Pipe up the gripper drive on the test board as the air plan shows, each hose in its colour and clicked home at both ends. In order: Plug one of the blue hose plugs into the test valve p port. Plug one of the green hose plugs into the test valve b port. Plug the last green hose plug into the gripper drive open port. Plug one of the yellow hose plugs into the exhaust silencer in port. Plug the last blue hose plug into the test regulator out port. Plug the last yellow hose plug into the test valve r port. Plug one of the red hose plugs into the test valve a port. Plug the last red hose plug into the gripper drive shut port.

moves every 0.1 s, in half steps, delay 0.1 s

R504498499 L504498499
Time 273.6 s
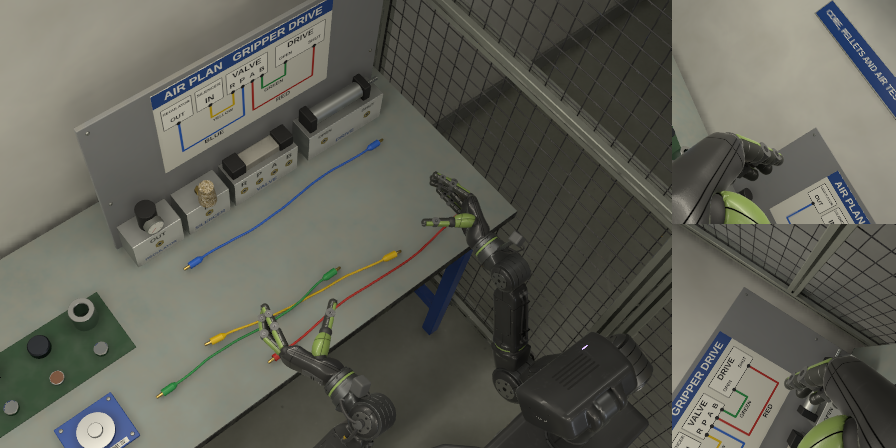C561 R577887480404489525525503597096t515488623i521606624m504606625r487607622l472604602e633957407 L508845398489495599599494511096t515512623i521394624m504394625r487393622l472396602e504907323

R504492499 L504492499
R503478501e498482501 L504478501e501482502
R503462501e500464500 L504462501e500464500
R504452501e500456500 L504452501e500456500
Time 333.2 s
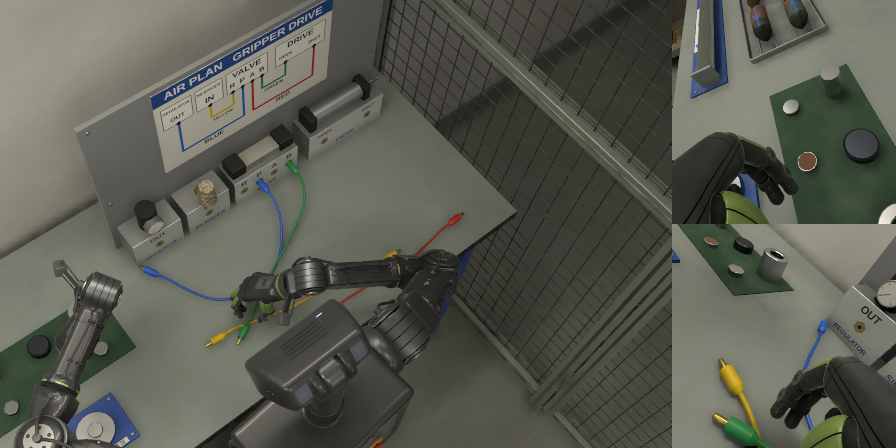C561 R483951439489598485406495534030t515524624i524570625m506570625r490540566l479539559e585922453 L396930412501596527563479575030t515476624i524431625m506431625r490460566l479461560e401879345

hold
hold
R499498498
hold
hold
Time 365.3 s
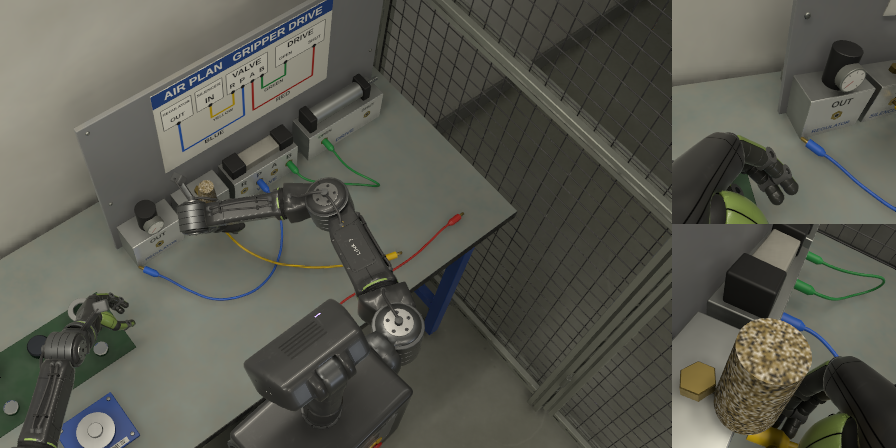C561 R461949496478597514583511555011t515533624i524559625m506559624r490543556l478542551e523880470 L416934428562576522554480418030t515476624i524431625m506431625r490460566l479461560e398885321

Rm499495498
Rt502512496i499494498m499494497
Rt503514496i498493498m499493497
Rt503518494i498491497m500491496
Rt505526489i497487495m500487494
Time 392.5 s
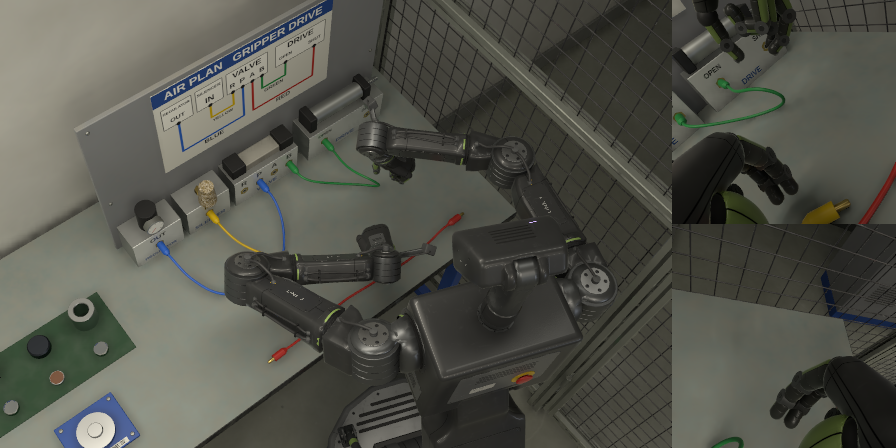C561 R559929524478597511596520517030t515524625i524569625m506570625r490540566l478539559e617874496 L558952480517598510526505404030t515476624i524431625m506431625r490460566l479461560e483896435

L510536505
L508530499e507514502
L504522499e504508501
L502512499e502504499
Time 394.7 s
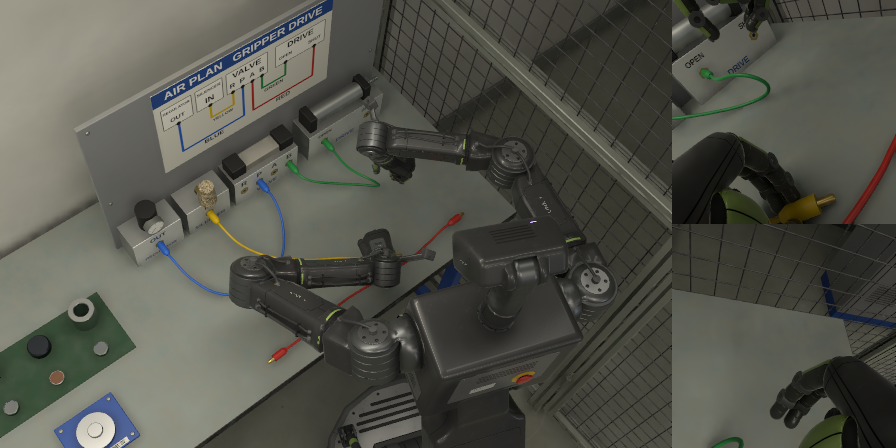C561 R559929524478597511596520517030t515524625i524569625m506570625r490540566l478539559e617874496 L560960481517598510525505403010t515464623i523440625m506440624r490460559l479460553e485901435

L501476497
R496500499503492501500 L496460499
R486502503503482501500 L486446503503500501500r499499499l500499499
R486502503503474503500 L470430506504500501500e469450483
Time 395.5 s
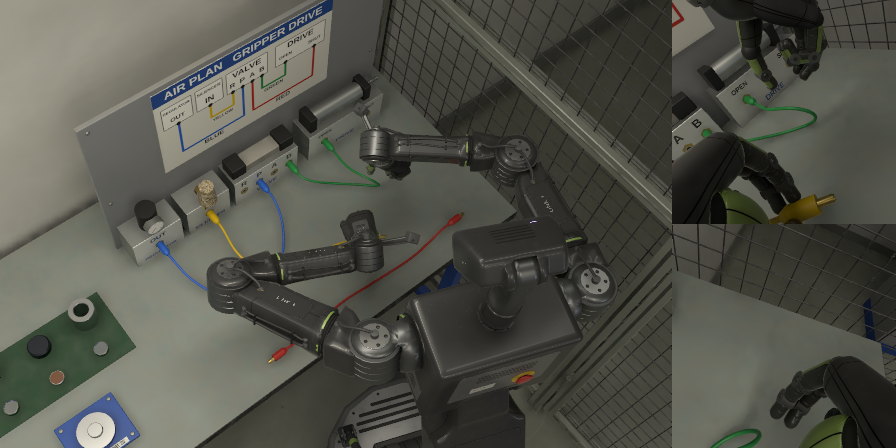C561 R554930526472596509587521545030t515524625i524569625m506570625r490540566l478539559e619873496 L546940484517597515525510404010t515465623i523440625m506440625r490457556l478458551e475887427

R491500505506466506500 L426492507500478500500e477484451
R492502507506466506500 L447498506499470496500
R494502508504464505500 L464498506498466494500
R494502506502464506500 L472500504496464495500
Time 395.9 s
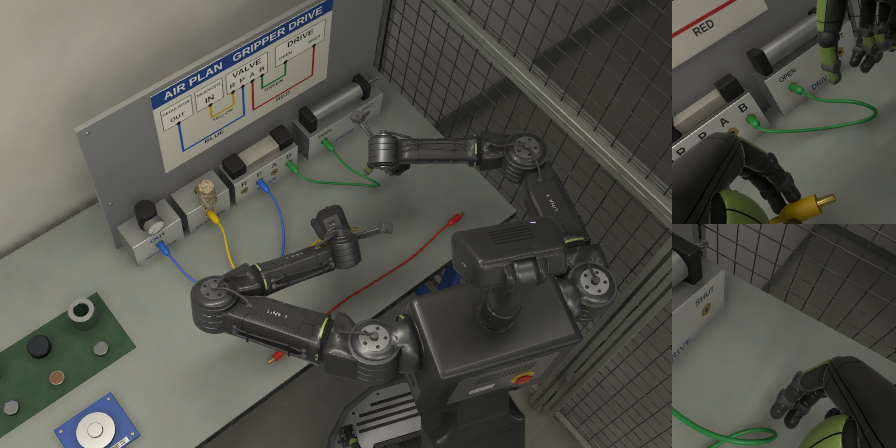C561 R552931527467594504571522567030t515524625i524569625m506570625r490540566l478539559e625873498 L531939485516597518542510410010t515465623i523440625m506440625r490457555l478458551e469883415

R493500505503464508500 L473500501497464497500
R493500505503466508500 L473500501497464497500
R491500505503466508500 L471500502496464495500
R491502505503464508500e525500506 L471500502497464492500
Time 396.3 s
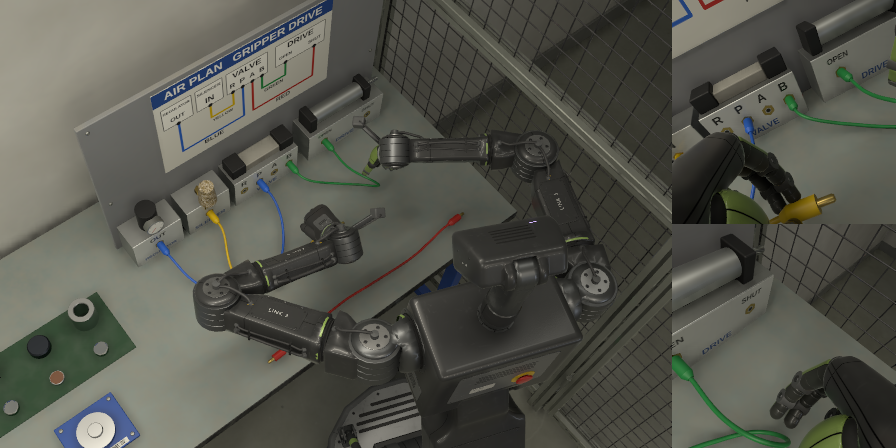C561 R550931528462592496549523584030t515524625i524569625m506570625r490540566l478539559e631874500 L524939486514597520565506424010t515465623i523440625m506440625r490457555l478458551e470885416

R491502505503464508500 L472500504498464494500
R492500507501466508500 L473500503498464494500e505498513
R492500507501466508500 L473500503498466494500
R492500507501464508500 L471502502498466494500
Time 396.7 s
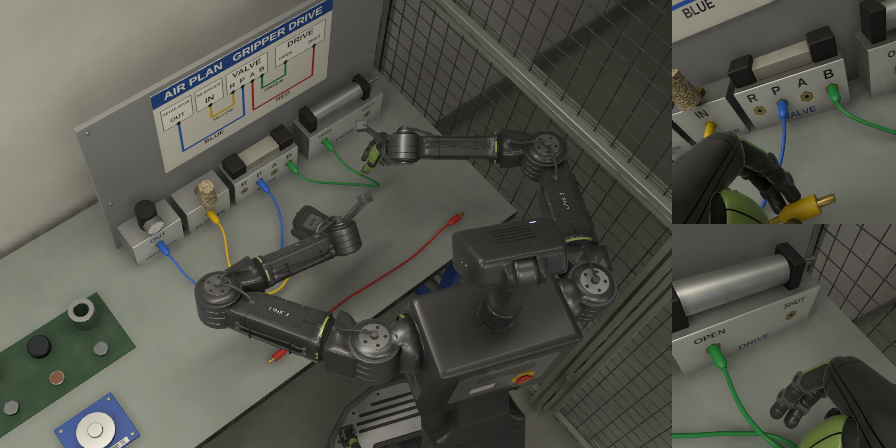C561 R547932530459590487524525594030t515524625i524569625m506570625r490540566l478539559e636874501 L517940487514597522583501445010t515465623i523440625m506440625r490457555l478458551e470885418

R492500507501464508500 L471502502497464492500
R490500508499466509500 L472500504497464492500
R491502505498466507500 L473502503498464494500
R491502505498464507500 L473504503498464494500
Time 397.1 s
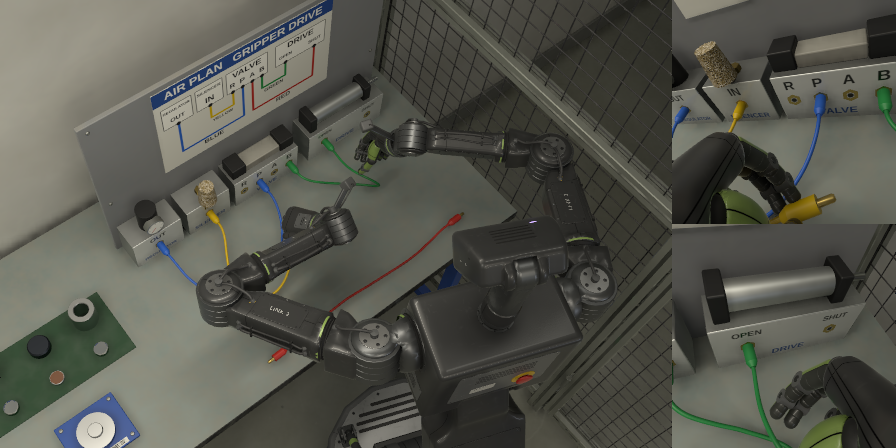C561 R544933531459588475496525597030t515524625i524569625m506570625r490540566l478539559e640877501 L510940488513596524595495469010t515465623i523440625m506440625r490457555l478458551e471886419

R489502506498464507500 L472502504500464494500
R490500508498464507500 L472502504500466494500e503498508
R489500506496464508500 L474502505500466494500
R490502508496466506500 L472502505500464494500
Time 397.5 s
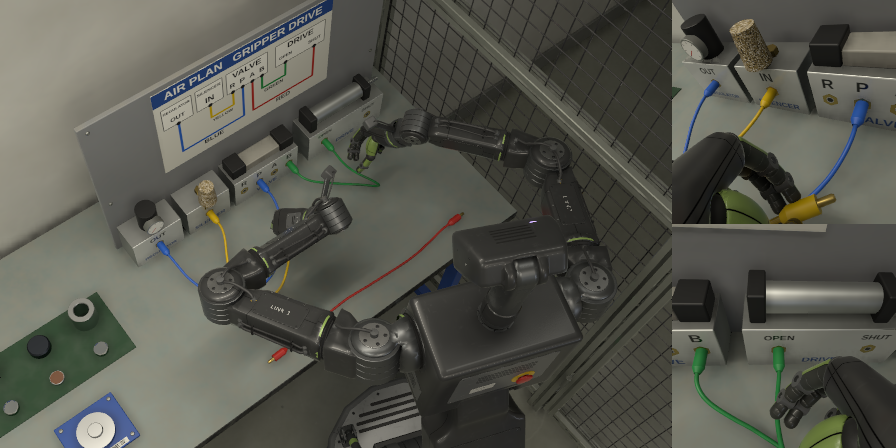C561 R541933532464586463469526591030t515524625i524569625m506570625r490540566l478539559e640881501 L503942489510596527599491495010t515465623i523440625m506440625r490457555l478458551e472887421

R490500508498466505500 L472504505500464494500
R489500506498464507500 L474506505500464494500
R487500506496466506500 L475506507500464494500
R487502506497472503500 L475506509500466494500
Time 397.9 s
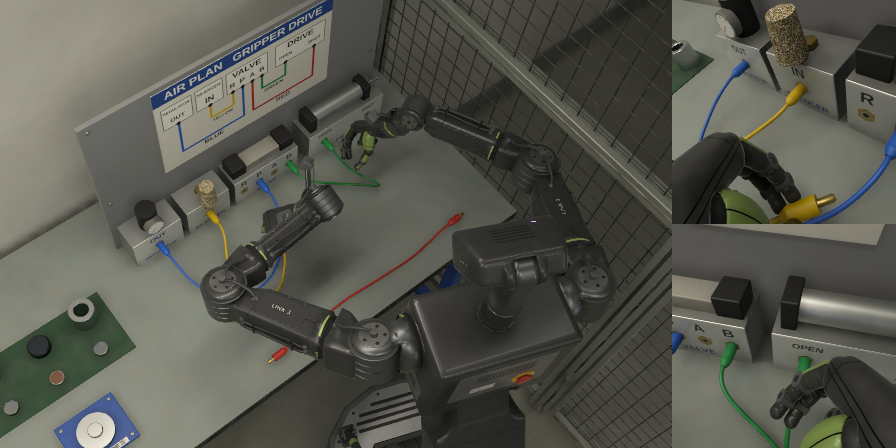C561 R539934534471583452445527579030t515524625i524569625m506570625r490540566l478539559e634885499 L497943491507595529596485523010t515465623i523440625m506440625r490457555l478458551e473889423

R487502506499478503500 L478508510502466495500
R492500503499488503500 L478510510502464495500
R499498498 L481512513501464496500e514506523
L485516518501464496500e519508529
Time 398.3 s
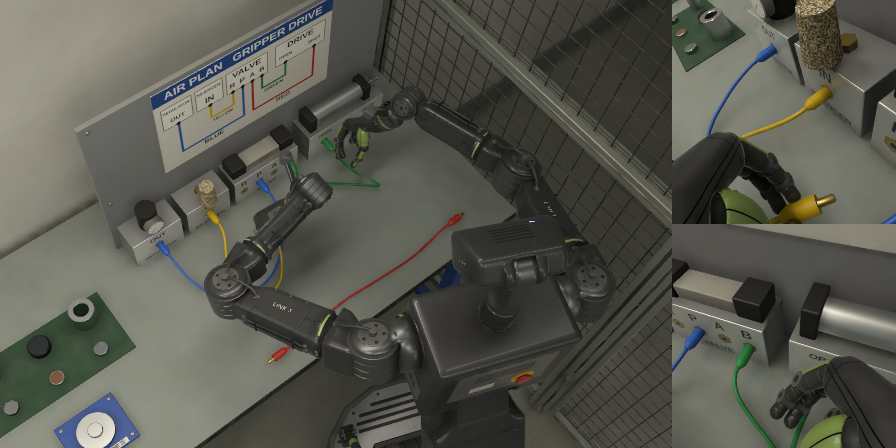C561 R536935535477581446434528570030t515524625i524569625m506570625r490540566l478539559e624887497 L491946494503595532586481548010t515465623i523440625m506440625r490457555l478458551e475891425

L484520522503466497500e518508528
L480522528501476497500e520512527
L475516532501488497500e517506524
L483508519500494500500e512504515
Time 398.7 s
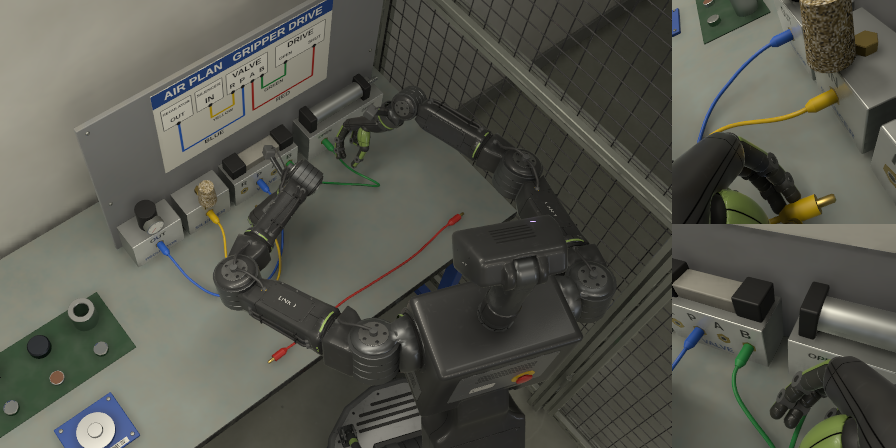C561 R536935535476581447434527570030t515524625i524569625m506570625r490540566l478539559e625887497 L486951500499595533573479565010t515465623i523440625m506440625r490457555l478458551e478893431

hold
hold
hold
hold
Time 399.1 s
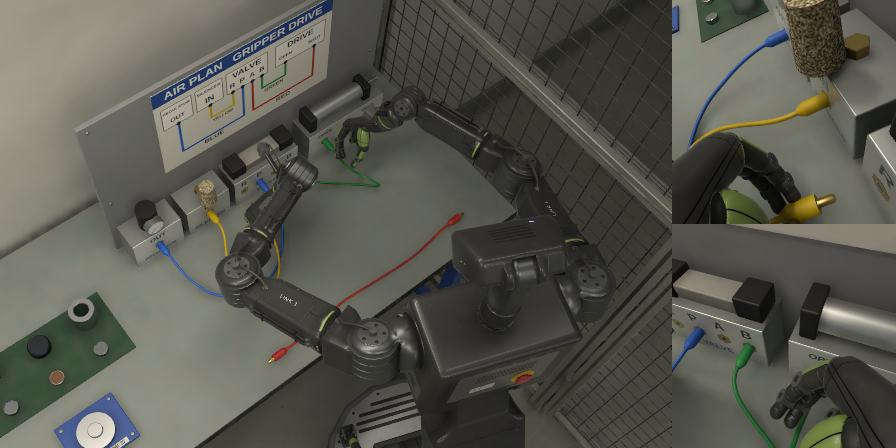C561 R536934535477581447434527570030t515524625i524569625m506570625r490540566l478539559e625887497 L485951501498595533572479566010t515465623i523440625m506440625r490457555l478458551e480893432

L502498499
L498496507499500498500
L495492521494496494500
L492490530490494491500
L488490534488494491500
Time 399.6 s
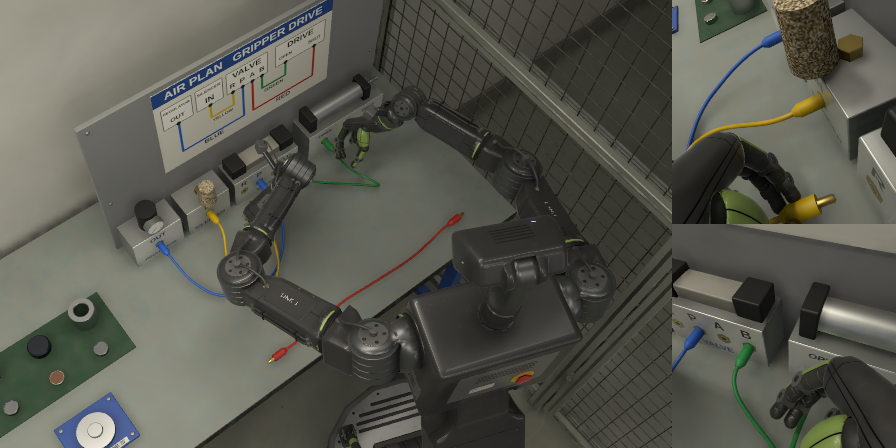C561 R536935535477581447434527570030t515524625i524569625m506570625r490540566l478539559e625887497 L484951503500595531571479567010t515465623i523440625m506440625r490457555l478458551e481893434

L490490527492494494500
L495492515
L495496504
L498498501
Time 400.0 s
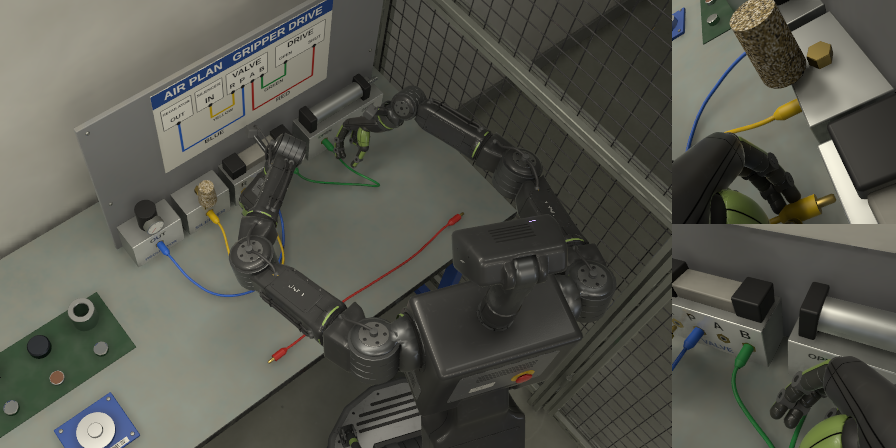C561 R536935535477581447434527570030t515524625i524569625m506570625r490540566l478539559e625887497 L481950509503597525567479571010t515465623i523440625m506440625r490457555l478458551e486891441

L499498503
L499498503
L499496504
L498496505
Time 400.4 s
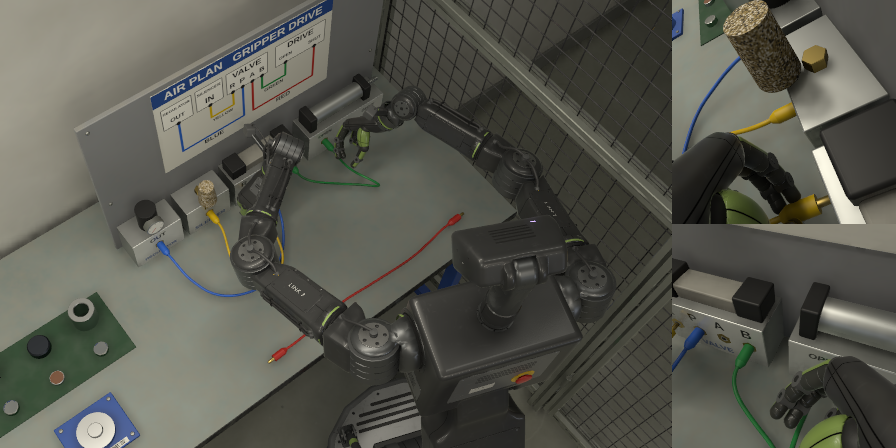C561 R536935535477581447434527570030t515524625i524569625m506570625r490540566l478539559e625887497 L480950510503597525567479571010t515465623i523440625m506440625r490457555l478458551e487891442

L499496503
L500496500
hold
hold
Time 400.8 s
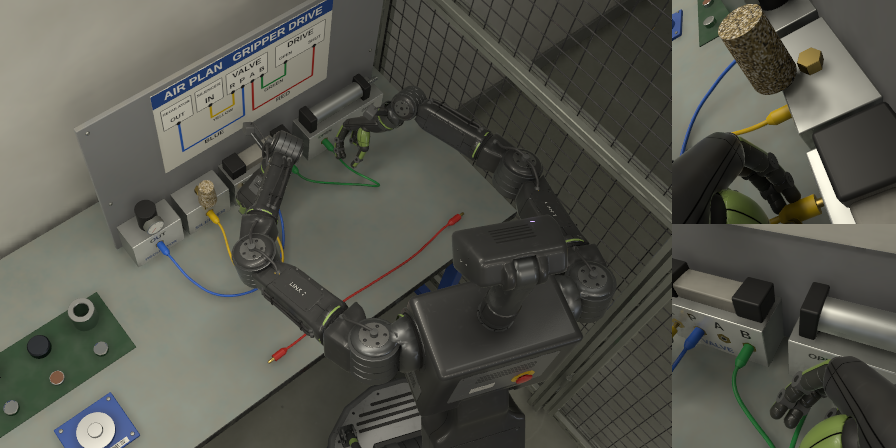C561 R536934535477581447434527570030t515524625i524569625m506570625r490540566l478539559e625887497 L480950511503597525567479571010t515465623i523440625m506440625r490457555l478458551e487891442

Lt503483494i499509497m499508496
Lt504475489i498513495m499512494r500500501
Lt504474489i498514495m499513494
L500496500t504474488
hold
L499496503t504473488i498515495m500513494r500500499
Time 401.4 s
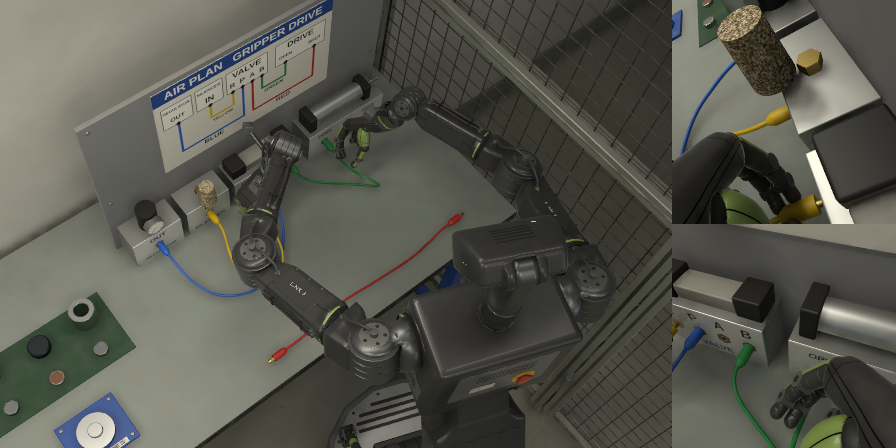C561 R536935535477581447434527570030t515524625i524569625m506570625r490540566l478539559e625887497 L480950511503597525567479571008t515464623i524440625m506441624r490457556l478458551e487891442

L496498506
L493498511
L492496513t504473488m499515493
L494496513
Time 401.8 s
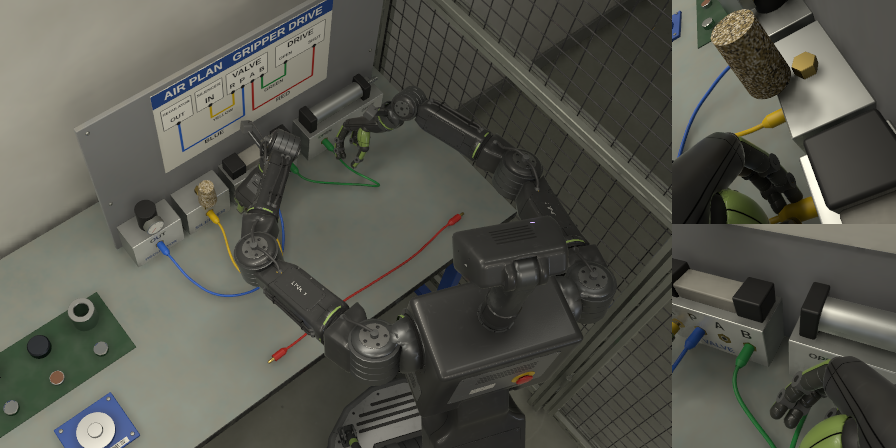C561 R536934535477581447434527570030t515524625i524569625m506570625r490540566l478539559e625887497 L479950512503597525567479571008t514463623i525441625m507440625r490457556l478458551e488891443

L490496514504500499500
L488496515511500490500
L486496513517500483500
L488496515508500497500
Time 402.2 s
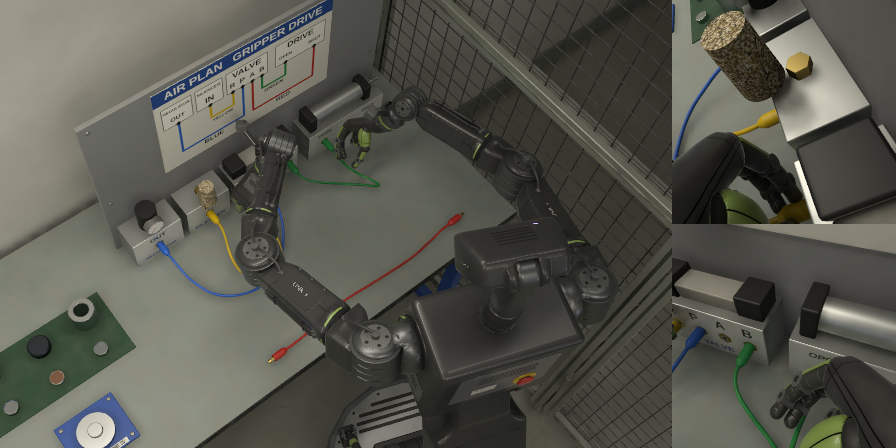C561 R537934535476581447434527570030t515524625i524569625m506570625r490540566l478539559e624887497 L478950513509596528565473571008t513463623i525441625m506440625r490457556l478458551e488891443

L495496515490502514500
L496494514491502516500
L495496515499500509500
hold
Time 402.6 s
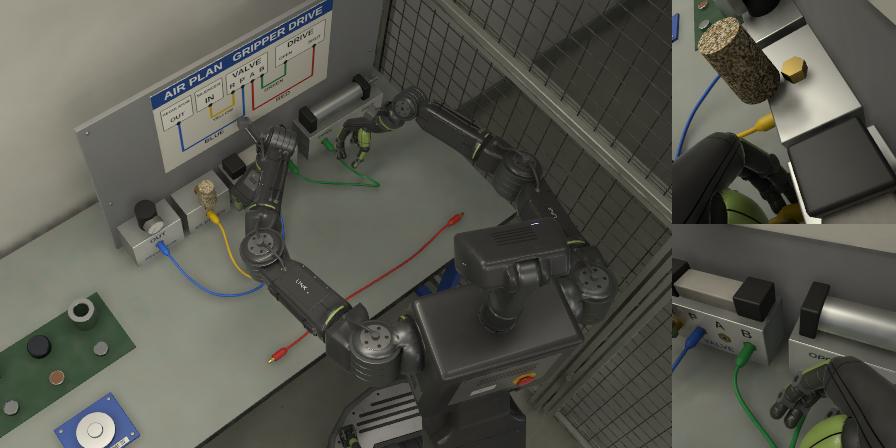C561 R537934535476581447434527570030t515524625i524569625m506570625r490540566l478539559e624887497 L477949514504597524567480571008t512463623i525441625m506440625r490457556l478458551e491891446

Lt506472488i496516494
L496496506
L500498500
L500498500
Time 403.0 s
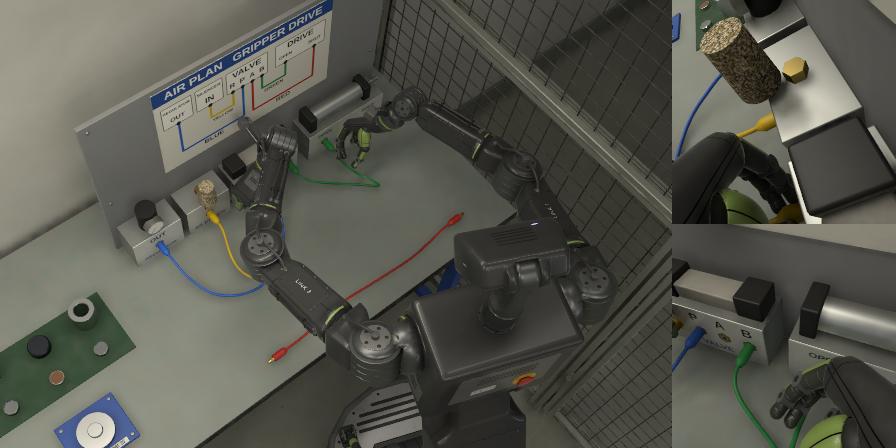C561 R537934535476581447434527570030t515524625i524569625m506570625r490540566l478539559e624887497 L477949514504597524567480572008t512463623i523441626m506440625r490457556l478458551e491891446

hold
L501498502
hold
Lt504479491i498512495m499512495
Lt501493498i499504499m500504499
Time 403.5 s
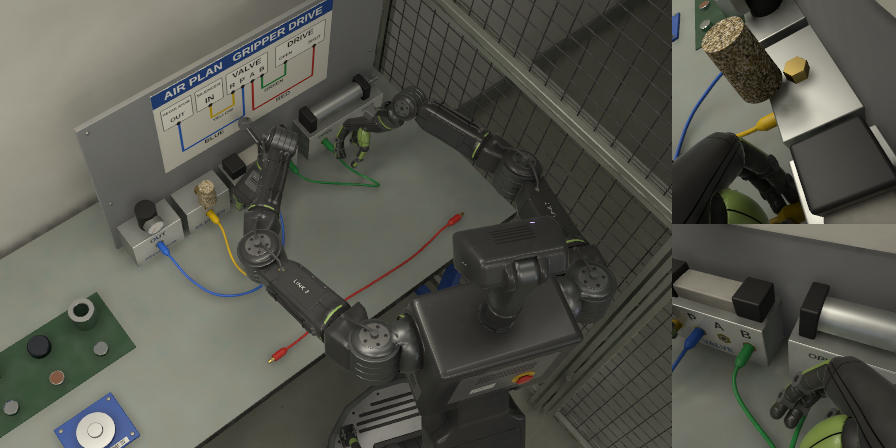C561 R536934535476581447434527570030t515524625i524569625m506570625r490540566l478539559e624887497 L477949514503597525567479571008t512463623i523441626m506440625r490457556l478458551e490891445

Lt500501500i500499500m500499500
Lt500503500i500497500m501497500
Lt500505500i500495500m500495500
Lt502511500i500490499m500490499r500502504l500502504
Lt503512501i500492500m500489500r500501504l500501503
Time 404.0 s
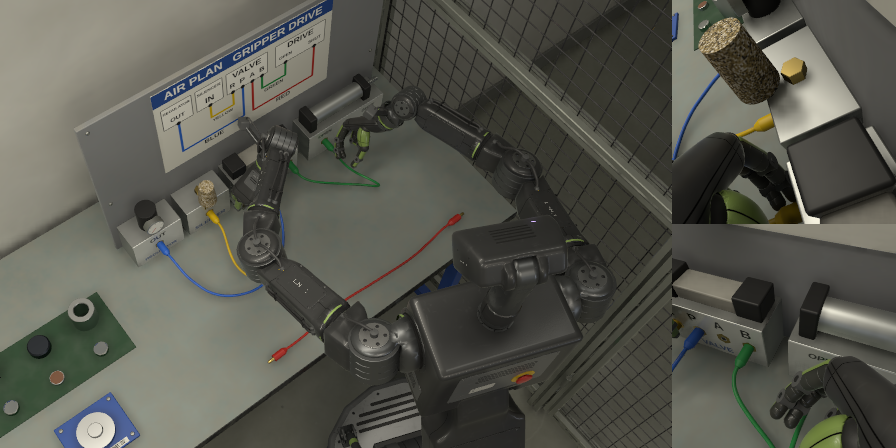C561 R536935535477581447434527570030t515524625i524569625m506570625r490540566l478539559e624887497 L477950514503597525567479571016t512467624i523436626m506436625r490457556l478458551e490891445

Lt502507501i500496500m500496500r500502507l501502506
Lr500500504
Lt501499500m500503500r500500504l500500503
R504494499 Lr500500502l500500502
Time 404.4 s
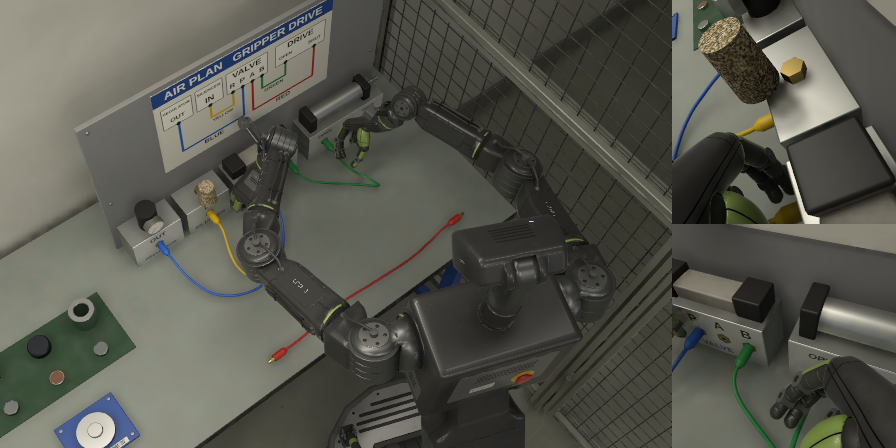C561 R536935535477581447434527570030t515524625i524569625m506570625r490540566l478539559e625887497 L477949514503597525567479571031t514476625i523431626m506430625r490459563l479460557e490891445

R512482509504494499500 Lr500500502l500500502
R520466516509488497500
R521458518515480495500 Lr500501501
R521460518518474492500 Lr500501501l501501501
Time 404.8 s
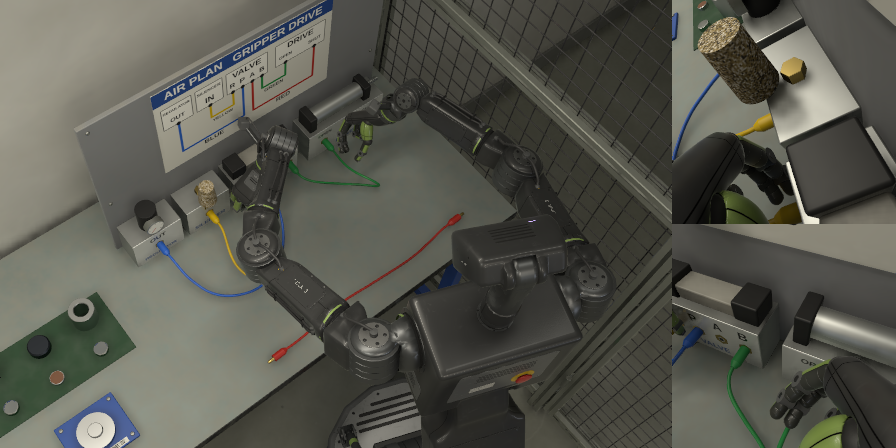C561 R539930538481584449431525567030t515524625i524569625m506570625r490540566l478539559e624885497 L477950514503597525567479571030t515476624i523431626m506430625r490459565l478460559e490891445

R520462516520472491500
R520462514523470492500 Lr500500501
R520462514523470494500
R522462516522470497500
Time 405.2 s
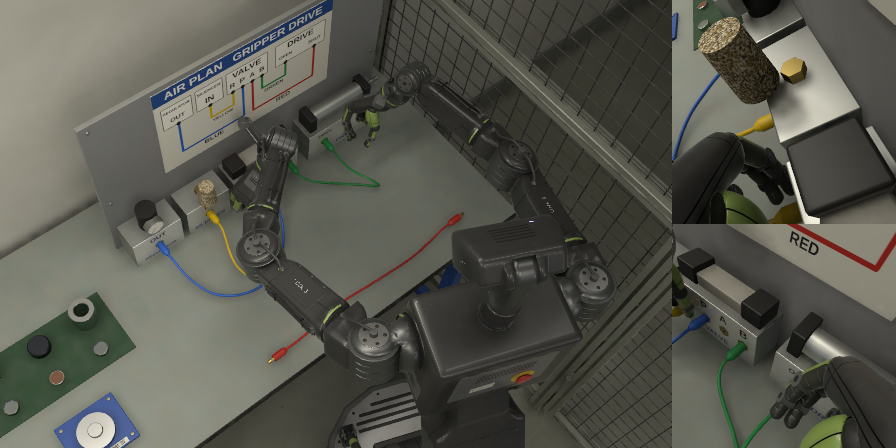C561 R543923543497592461418520554030t515524625i524569625m506570625r490540566l478539559e619878496 L477950514503597525567479571030t515476624i523431626m506430625r490460566l479461560e490891445

R522462514523470498500
R522462514523470498500 L503492497
R524464513523472498500 L505474490e493484498
R523464511523472500500 L512452481
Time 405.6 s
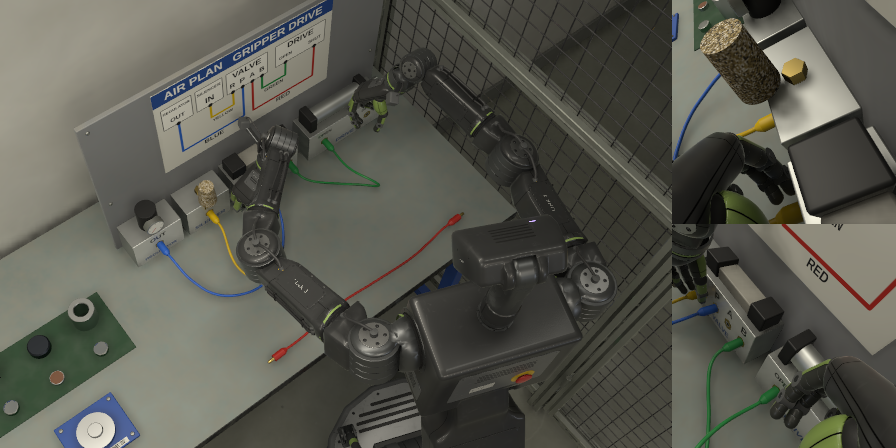C561 R547915548505597478408513537030t515524625i524569625m506570625r490540566l478539559e618873496 L477949514503597525567479571030t515476624i523431626m506430625r490460566l479461560e489891445

R525464512522470503500 L541442477503504503500
R525464512522470503500e512478504 L569442480506512504500
R525464512523470505500 L582458493507522508500
R524466515522470507500 L583476507508530510500
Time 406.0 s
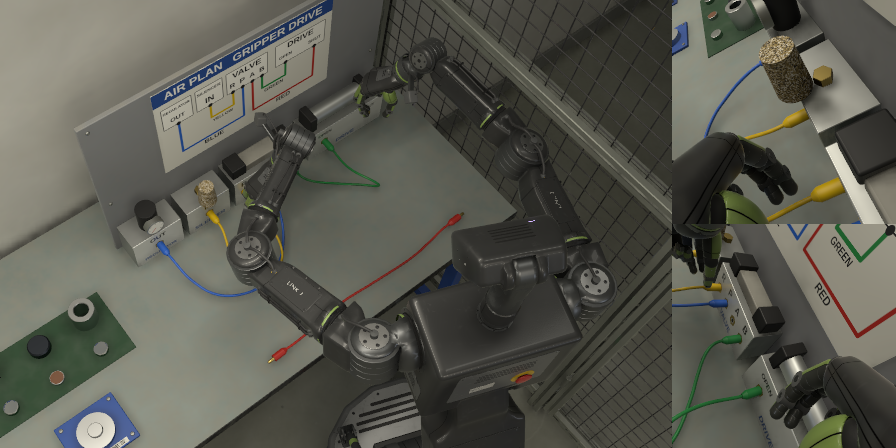C561 R551908552507600496402507518030t515524625i524569625m506570625r490540566l478539559e623869497 L487937510502596528572479566030t515476624i523431626m506430625r490460566l479461560e485887441

R524466515520470508500 L580488523508532510500
R524466515520472508500 L574490531510532511500
R524466513520472510500 L573490540510534511500e529492530
R526466514521470512500 L577490545508534512500
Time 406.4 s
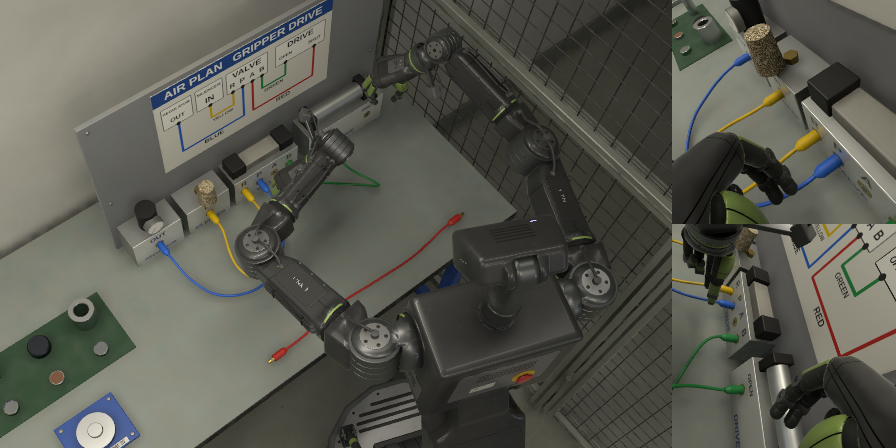C561 R556900557499599513400500496030t515524625i524569625m506570625r490540566l478539559e628866499 L504935516502594534587482545030t515476624i523431626m506430625r490460566l479461560e488887445

R526464514519470512500 L581490550508534512500
R527464516517472511500 L587492548508534510500
R526464519514478510500 L592494544508534510500
R522464516509484507500 L595494537508536510500e552492535
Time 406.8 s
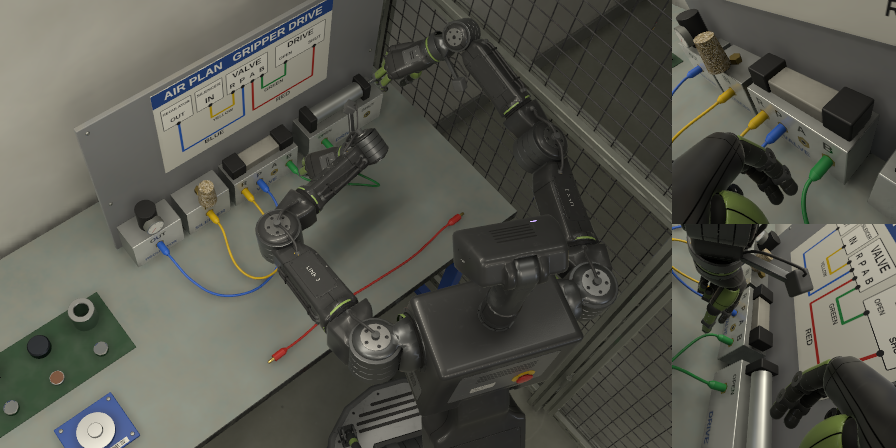C561 R561893562486596525404493474030t515524625i524569625m506570625r490540566l478539559e631865499 L522933528504592539597488520030t515476624i523431626m506430625r490460566l479461560e498885453

R515476505 L601494522505536509500e551490531
L604494506503534509500e549498525
L605496491503534508500e546502522
L604498476501534508500e540500518
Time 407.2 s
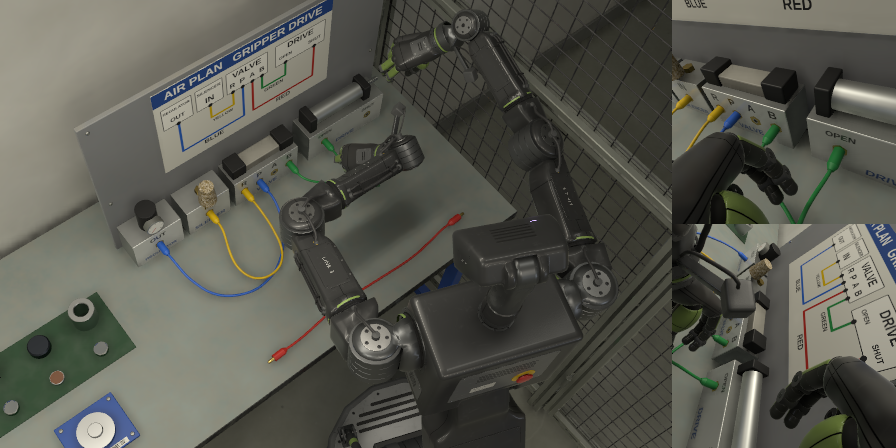C561 R563889564483595527405492469030t515524625i524569625m506570625r490540566l478539559e628861498 L544933532508591540600495493030t515476624i523431626m506430625r490460566l479461560e509884460

L599498461499534509500e535496515
L592498449497534510500
L587500440494534508500
L584502437494534508500
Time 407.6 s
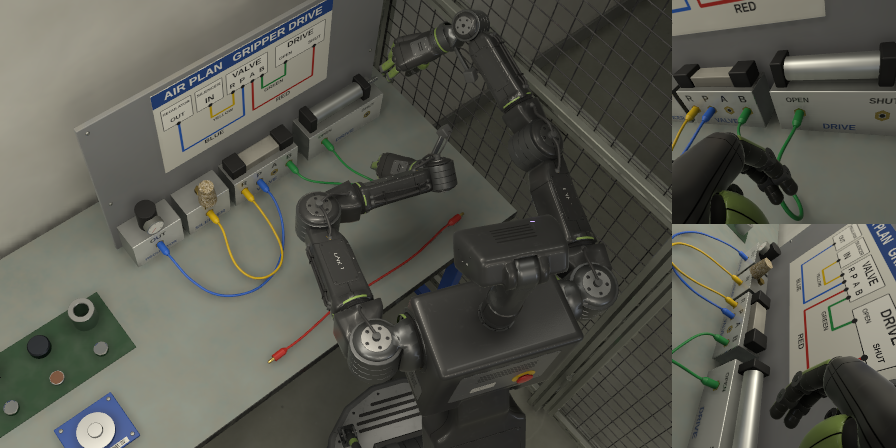C561 R563889564483595527405492469030t515524625i524569625m506570625r490540566l478539559e628861498 L566933524511593536595501467030t515476624i523431626m506430625r490460566l479461560e517884463

L579506436494534508500e533500510
L576508438493534509500e533494510
L572512445493534511500
R502500495 L568520453493534511500e538520506
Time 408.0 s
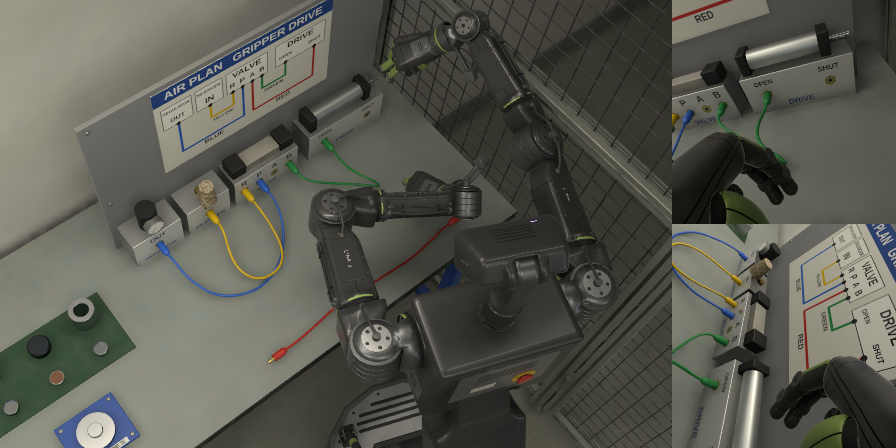C561 R563889564483595527405492469030t515524625i524569625m506570625r490540566l478539559e628861498 L583935510513595528583505444030t515476624i523431626m506430625r490460566l479461560e524883465

L568534464491534510500e540542501
L567544474492530507500e542562494
L556546485493520505500e540570488
L542542492495510504500e537552489
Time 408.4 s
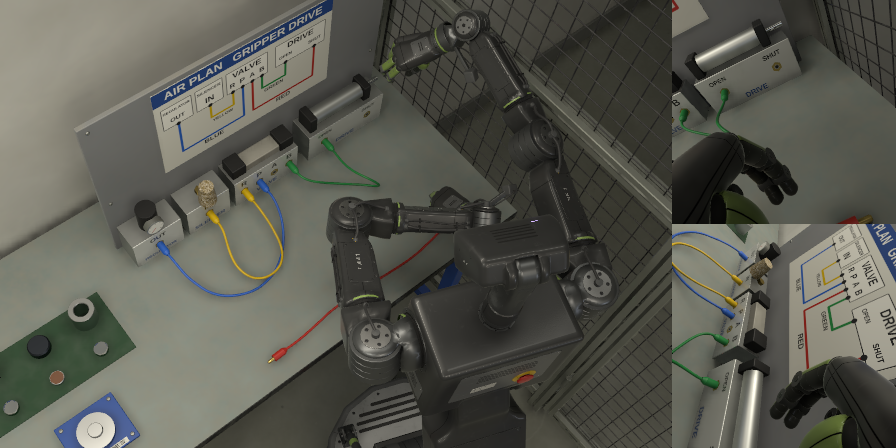C561 R563889564483595527405492469030t515524625i524569625m506570625r490540566l478539559e628861498 L598943503512597519567507426030t515476624i523431626m506430625r490460566l479461560e533892466

L522524497e523526494
hold
hold
hold
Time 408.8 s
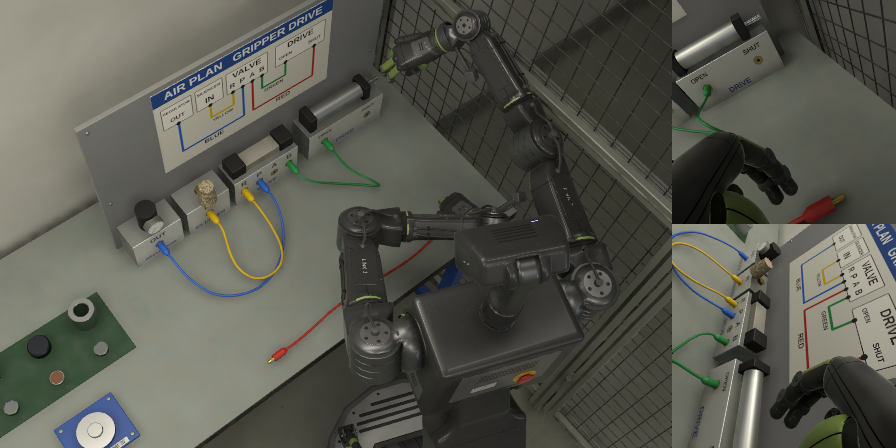C561 R563889564483595527405492469030t515524625i524569625m506570625r490540566l478539559e627861498 L602948503511598518565506424030t515476624i523431626m506430625r490460566l479461560e539899464

hold
hold
R499498490 L497498497
L494498496
R499498492
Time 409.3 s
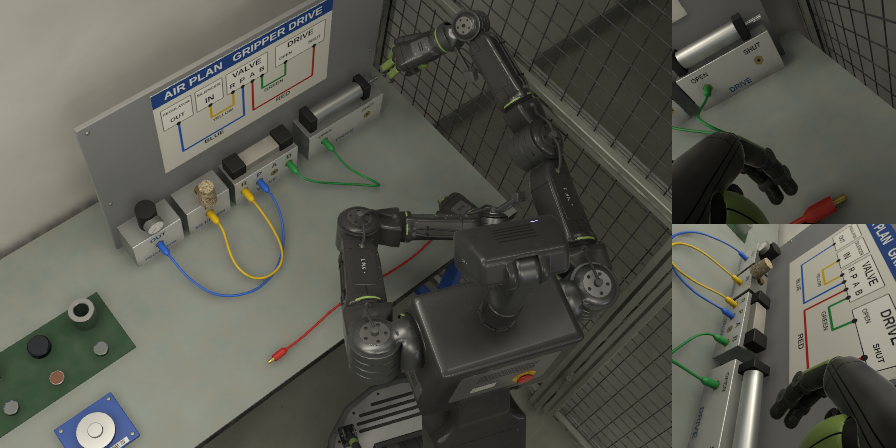C561 R563889564483595527405492469030t515524625i524569625m506570625r490540566l478539559e628862498 L602948503511598518565506424030t515476624i523431626m506430625r490460566l479461560e538899464

hold
hold
L498508505e498516494
L496520512e500530489
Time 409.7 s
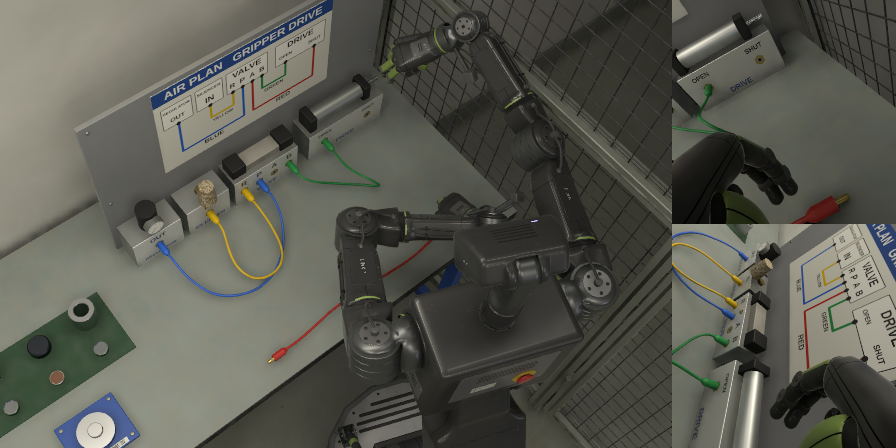C561 R563889564483595527405492469030t515524625i524569625m506570625r490540566l478539559e629862498 L602948503511598518565506424030t515476624i523431626m506430625r490460566l479461560e538899464

L495532517e498530488
L498538518e502532487
L500536513e505536483
L502528506e506530487
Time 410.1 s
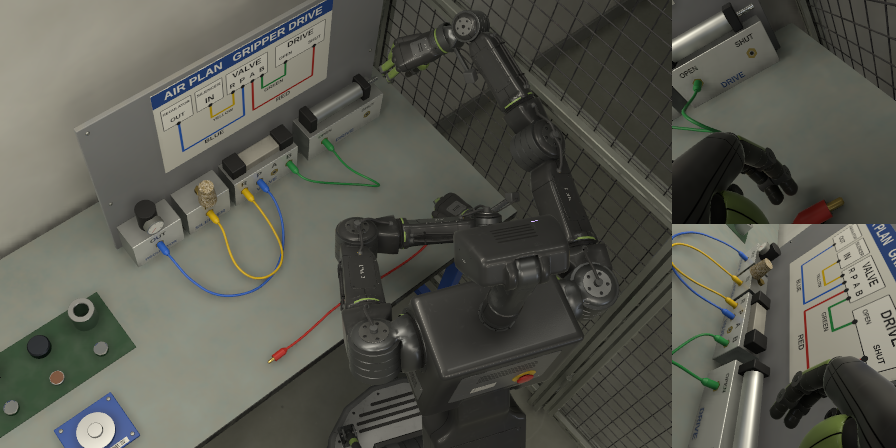C561 R563889564483595527405492469030t515524625i524569625m506570625r490540566l478539559e629862498 L601956507511598517565506424030t515476624i523431626m506430625r490460566l479461560e538905462

L500524500e503522490
L499522496e502522489
hold
R500500494 L499504498
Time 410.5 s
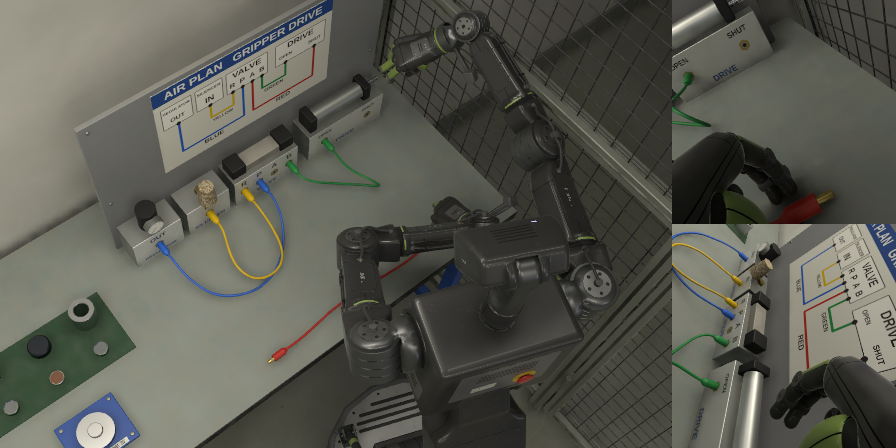C561 R563889563483595527405492469030t515524625i524569625m506570625r490540566l478539559e629862498 L602961507512598518565506424030t515475624i523431626m506430625r490460566l479461560e539911459

hold
hold
L497500499t500496501i500507500m500506500
L496498501t500490501i500511500m500512500
Lt501498500i500502500m500501500
